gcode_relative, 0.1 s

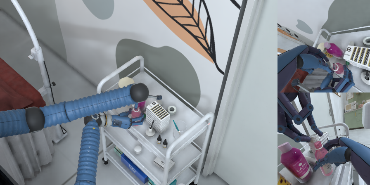R 881 24 797, 88 9 -46, 14 -99 9, 53, tips 15 9 145, 24 76 142, 7 77 143, -9 35 58. L 874 17 892, -5 4 -100, -57 -82 0, 24, tips 16 -23 145, 24 -63 142, 6 -62 142, -9 -36 58. Camera -32 -867 2623, 44 42 -79, 70 -72 1

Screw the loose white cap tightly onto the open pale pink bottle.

T1 G91 G1 X0.0 Y0.0 Z0.0 A0.0 B0.0 C0.0 S37.6
T2 G91 G1 X0.0 Y0.0 Z0.0 A0.0 B0.0 C0.0 S9.4
T2 M100 (thumb) -1.6 0.1 0.1
